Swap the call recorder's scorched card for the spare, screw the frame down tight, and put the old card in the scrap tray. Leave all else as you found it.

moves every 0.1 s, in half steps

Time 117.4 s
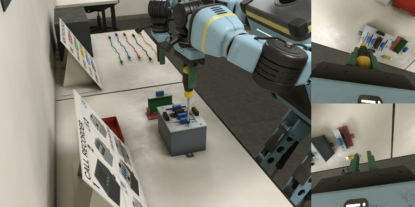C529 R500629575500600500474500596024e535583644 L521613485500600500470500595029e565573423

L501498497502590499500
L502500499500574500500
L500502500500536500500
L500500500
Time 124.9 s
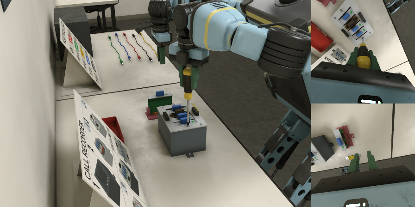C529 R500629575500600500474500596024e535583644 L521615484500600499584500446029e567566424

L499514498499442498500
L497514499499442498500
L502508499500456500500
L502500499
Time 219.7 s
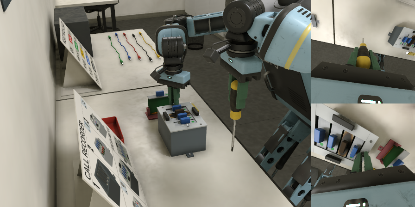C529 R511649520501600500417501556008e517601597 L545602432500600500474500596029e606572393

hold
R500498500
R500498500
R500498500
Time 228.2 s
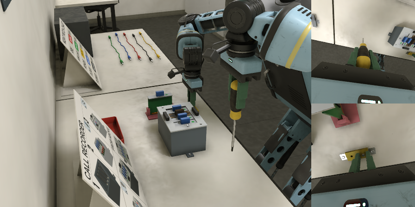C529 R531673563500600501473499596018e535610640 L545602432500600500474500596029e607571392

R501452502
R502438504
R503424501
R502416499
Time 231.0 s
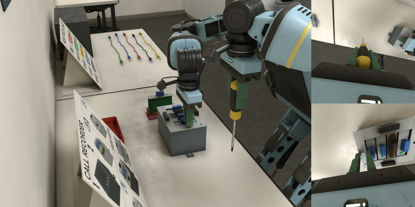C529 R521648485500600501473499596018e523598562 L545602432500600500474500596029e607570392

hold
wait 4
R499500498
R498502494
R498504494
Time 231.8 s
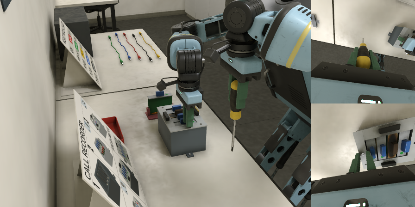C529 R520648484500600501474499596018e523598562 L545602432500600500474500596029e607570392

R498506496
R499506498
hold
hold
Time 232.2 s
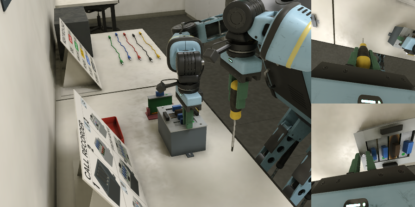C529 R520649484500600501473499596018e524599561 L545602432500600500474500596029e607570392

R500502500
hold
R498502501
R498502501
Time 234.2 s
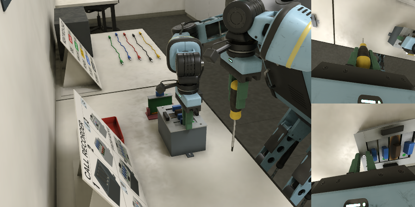C529 R520650484500600501473499596018e524599561 L545602432500600500474500596029e607570392

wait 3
R503500503
R504500505
hold
hold
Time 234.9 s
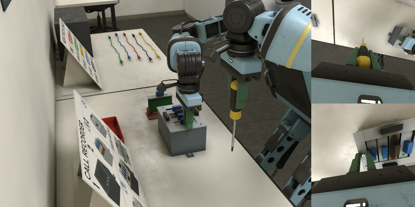C529 R520650484500600500473499596018e524599562 L545602432500600500474500596029e607570392

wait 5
R500500500500500500497
hold
R500500500500500500497
hold
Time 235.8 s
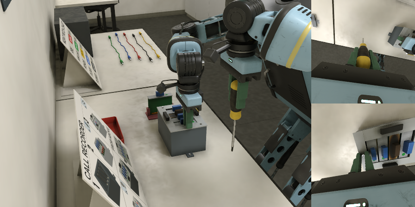C529 R520650484500600501473499596012e524599561 L545602432500600500474500596029e607570392

R500500500500500500497
hold
R500500500500500500497
hold
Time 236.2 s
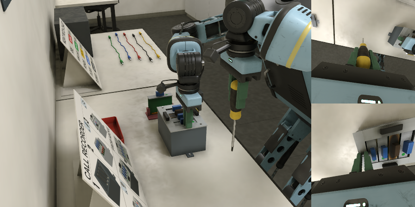C529 R520650484500600501473499596008e524599561 L545602432500600500474500596029e607570392

hold
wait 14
R500500500500494500500
R500500500500480500500
R500500500500472500500
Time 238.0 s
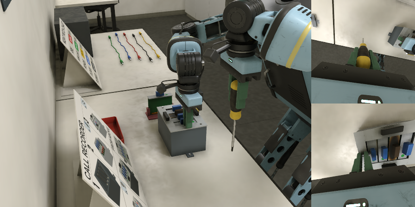C529 R520650484500600501470499595008e524599562 L545602432500600500474500596029e607570392

R500500500500470500500
R500500500500470500500
R500500500500470500500
R500500500500470500500
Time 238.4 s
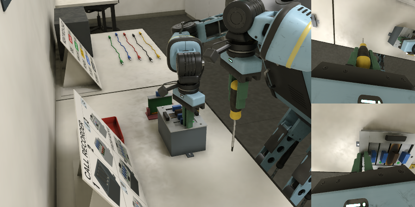C529 R520650484500600501446499584008e523598562 L545602432500600500474500596029e607570392

R500500500500470500500
R500500500500470500500
R500500500500470500500
R500500500500470500500
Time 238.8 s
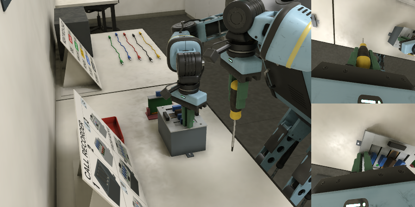C529 R520650484499600500428499569008e523598562 L545602432500600500474500596029e607570392

R500500500500470500500
R500500500500470500500
R500500500500470500500
R500500500500470500500
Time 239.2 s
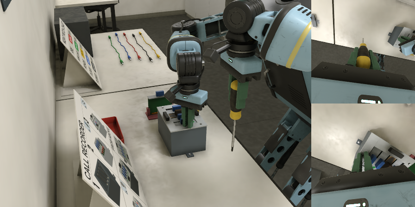C529 R521650484499600500414499551008e523597562 L545602432500600500474500596029e607570392

R500500500500478500500
R500500500500490500500
hold
hold
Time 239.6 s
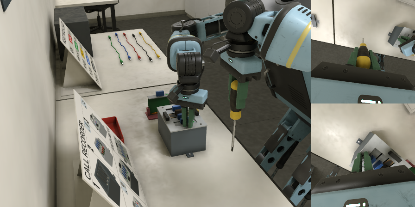C529 R521650484499600500409499542008e523597562 L545602432500600500474500596029e607570392

R500500500500500500507
hold
hold
hold
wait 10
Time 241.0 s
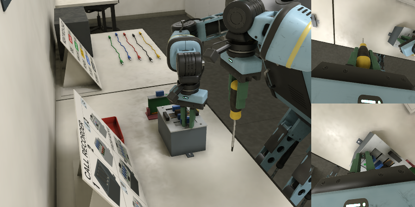C529 R521650484499600500409499542015e523597562 L545602432500600500474500596029e607570392

R500500500500514500500
R500500500500538500500
R500500500500556500500
R500500500500560500500
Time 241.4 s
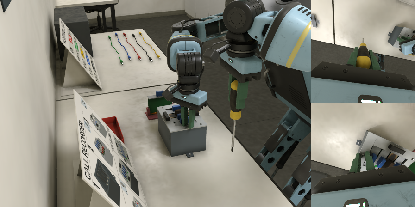C529 R520650484499600500426499568015e523597562 L545602432500600500474500596029e607570392

R500500500500560500500
R501500502500560500500
R503500501500562500500
R502500499500562500500
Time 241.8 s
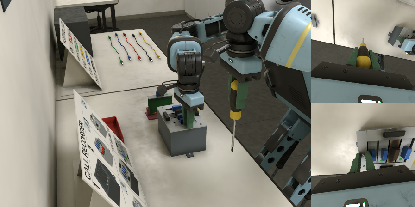C529 R521650484500600501465499594015e523598562 L545602432500600500474500596029e607570392

R500500500500560500500
R500500500500560500500
R500500500500560500500
R500500500500560500500
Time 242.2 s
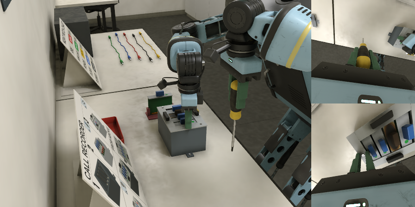C529 R520650484500600501504499600015e524599561 L545602432500600500474500596029e607570392

R500500500500560500500
R500500500498560501500
R500500500498560501500
R500500500499560498500
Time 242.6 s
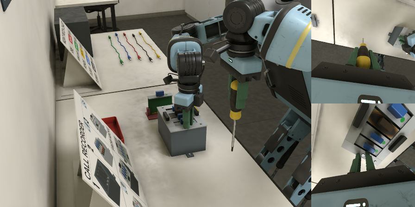C529 R520650484500600500549500587015e524600562 L545602432500600500474500596029e607570392

R500500500499560498500
R500500500500560500500
R500500500500560500500
R500500500500560500500
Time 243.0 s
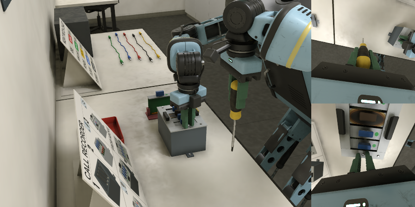C529 R520650484501600500586500551015e524601562 L545602432500600500474500596029e607570392

R500500500500560500500
R502500499500560500500
R500500500500560500500
R500500500500562500500
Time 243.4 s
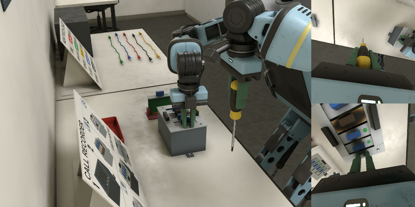C529 R520650485501600499600499507015e524603562 L545602432500600500474500596029e607570392

R501500502500562500500
R501500502500560500500
R500500500500560500500
R500500500500546500500
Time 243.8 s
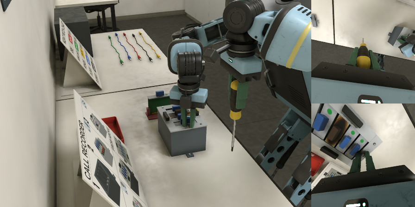C529 R520650485500600499593499463015e525604562 L545602432500600500474500596029e607570392

R500500500500522500500
R498500501
hold
hold
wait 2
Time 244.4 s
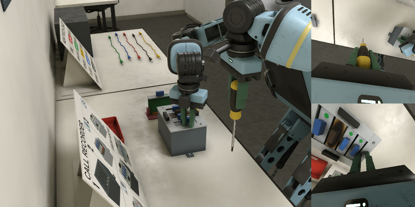C529 R520650485500600499591499458015e525604562 L545602432500600500474500596029e607570392

hold
R499500498500500500497
hold
R502500499500500500497
hold
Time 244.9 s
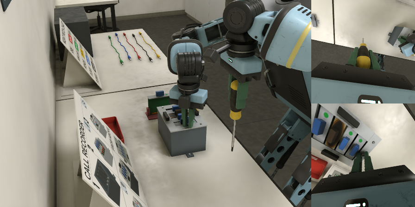C529 R520650485500600499591499458009e525604561 L545602432500600500474500596029e607570392

R500500500500500500497
hold
hold
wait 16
R500500500500482500500
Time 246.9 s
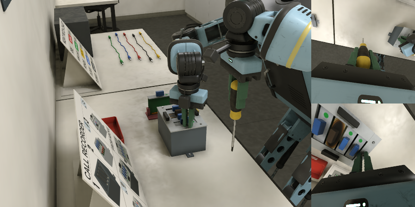C529 R520650485500600499591499458008e525604561 L545602432500600500474500596029e607570392

R500500500500450500500
R500500500500430500500
R500500500500424500500
R500500500500422500500
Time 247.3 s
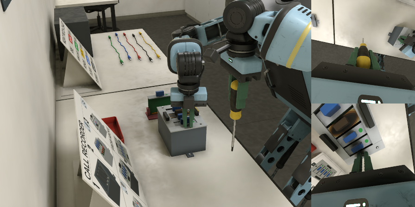C529 R520650485501600499600499504008e524602562 L545602432500600500474500596029e607570392

R500500500500422500500
R500500500500422500500
R500500500500422500500
R500500500500422500500
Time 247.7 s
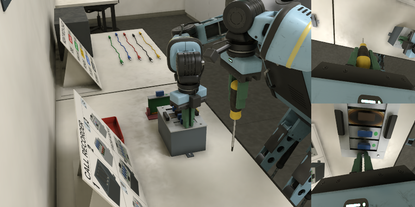C529 R520650484501600500580499560008e524600562 L545602432500600500474500596029e607570392

R500500500500422500500
R500500500500422500500
R500500500500422500500
R500500500501422502500
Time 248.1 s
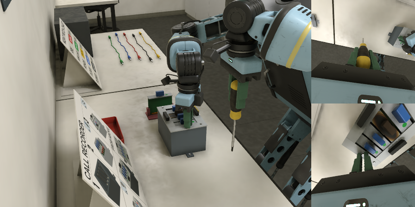C529 R520650484501600500532499595008e523599562 L545602432500600500474500596029e607570392

R500500500501422502500
R500500500500422500500
R500500500500424500500
R500500500500422500500
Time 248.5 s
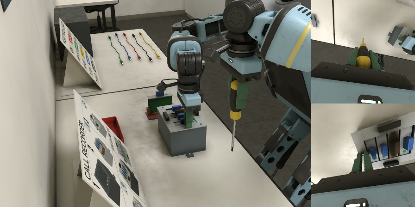C529 R521650484500600501474499597008e523597562 L545602432500600500474500596029e607570392

R500500500500422500500
R500500500500422500500
R500500500500422500500
R500500500500422500500
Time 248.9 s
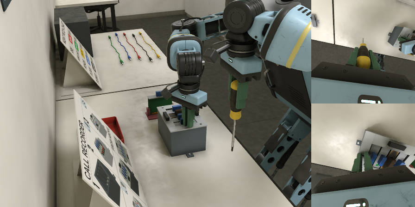C529 R521650485499600500424499565008e523596562 L545602432500600500474500596029e607570392

R500500500500440500500
R500500500500472500500
hold
hold
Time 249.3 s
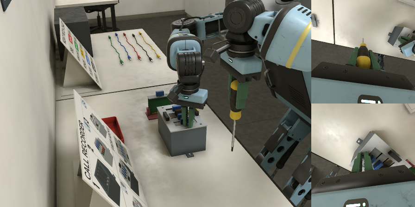C529 R521650485500600500409499541008e523595562 L545602432500600500474500596029e607570392

R500500500500500500500
hold
R500498500
R500496500
hold
R500500500
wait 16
R500500500500500500507
hold
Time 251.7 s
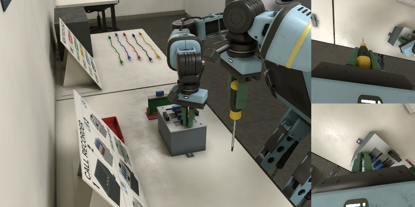C529 R521650485499600500409499541008e523595562 L545602432500600500474500596029e607570392

hold
hold
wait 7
R500500500500512500500
R500500500500536500500
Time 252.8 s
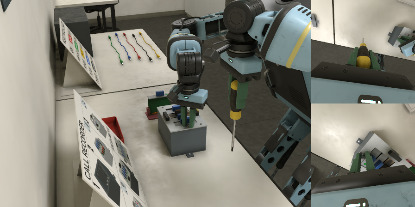C529 R521650485499600500410499543015e523595562 L545602432500600500474500596029e607570392

R500500500500554500500
R500500500500560500500
R500500500500560500500
R500500500500560500500
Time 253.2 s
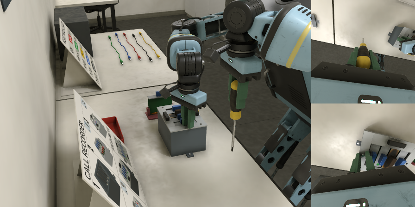C529 R521650484499600500438499578015e523596562 L545602432500600500474500596029e607570392

R500500500500560500500
R502500499500560500500
R502500499500560500500
R500500500500560500500
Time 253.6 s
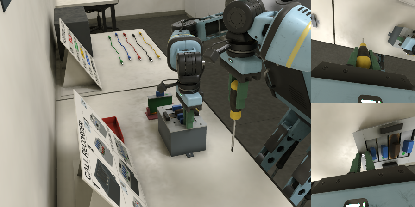C529 R521650484500600501474499596015e523597562 L545602432500600500474500596029e607570392

R500500500500560500500
R500500500500560500500
R500500500500562500500
R498500501498560501500
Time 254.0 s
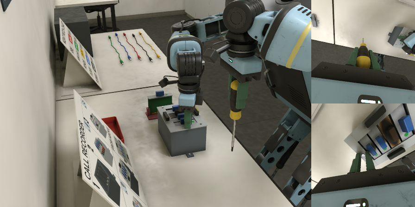C529 R520650484500600501526499597015e523597562 L545602432500600500474500596029e607570392

R500500500498560501500
R500500500499560498500
R500500500499560498500
R500500500500560500500
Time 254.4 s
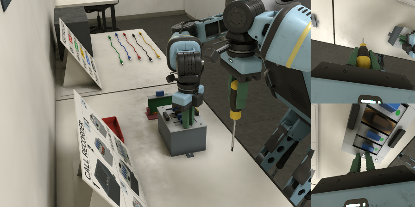C529 R520649484501600500562500579015e523599562 L545602432500600500474500596029e607570392

R500500500500560500500
R500500500500560500500
R500500500500560500500
R500500500500560500500
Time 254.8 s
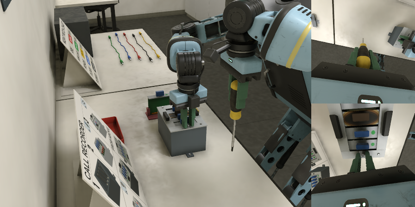C529 R520650485501600500593500538015e523600562 L545602432500600500474500596029e607570392

R500500500500562500500
R500500500500562500500
R500500500500560500500
R501500502500560500500
